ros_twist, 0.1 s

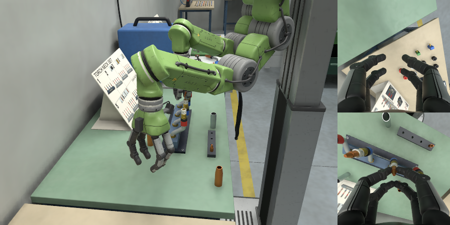R 332 27 185, 0 0 -100, -40 91 0, 6, tips 18 -10 146, 18 12 146, -18 6 145, -18 -5 145. L 371 486 201, 4 7 -100, -86 50 0, 34, tips 18 25 147, 18 -25 146, -18 -25 146, -18 25 146. Base. Camera 230 1089 652, 13 -88 -45, -99 -13 -3

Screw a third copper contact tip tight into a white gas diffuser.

right_twist: {linear: {x: 0.003, y: -0.013, z: 0.004}, angular: {x: 0.00, y: 0.00, z: -0.96}}
right_gripper: {position: 0.000}
right_thumb: {thumb_x: 0.000, thumb_y: 0.000, thumb_z: 0.000}
right_index: {index_x: 0.000, index_y: 0.000, index_z: 0.000}
right_middle: {middle_x: 0.000, middle_y: 0.000, middle_z: 0.000}
right_ring: {ring_x: 0.000, ring_y: 0.000, ring_z: 0.000}
left_twist: {linear: {x: 0.000, y: 0.000, z: 0.000}, angular: {x: 0.00, y: 0.00, z: 0.00}}
left_gripper: {position: 0.034}
left_thumb: {thumb_x: 0.000, thumb_y: 0.000, thumb_z: 0.000}
left_index: {index_x: 0.000, index_y: 0.000, index_z: 0.000}
left_middle: {middle_x: 0.000, middle_y: 0.000, middle_z: 0.000}
left_ring: {ring_x: 0.000, ring_y: 0.000, ring_z: 0.000}
cmd_vel: {linear: {x: 0.000, y: 0.000}, angular: {z: 0.00}}
